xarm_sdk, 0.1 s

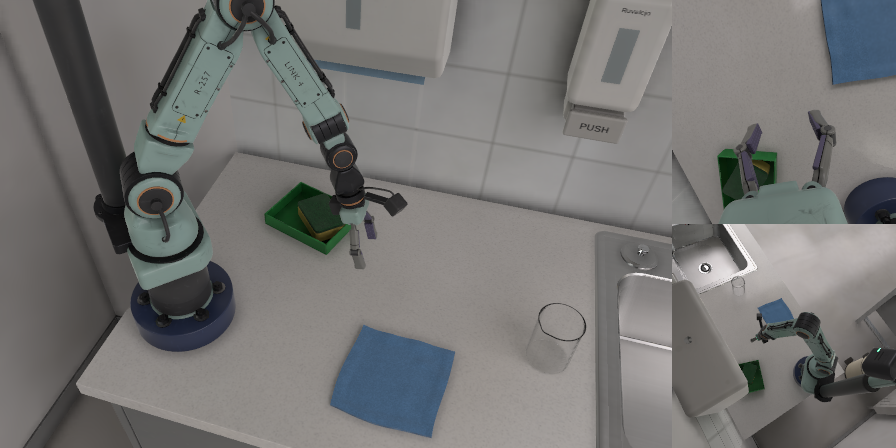R 302 -93 97, 18 -17 -97, -72 -69 -1, 61. Camera -79 -688 839, 34 63 -70, 88 -47 1
arm.set_servo_cartesian([301.6, -92.6, 97.1, -179.1, -14.2, -46.5])
arm.set_gripper_position(565)

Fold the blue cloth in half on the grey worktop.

arm.set_servo_cartesian([300.0, -167.7, 94.1, -179.5, -6.9, -48.0])
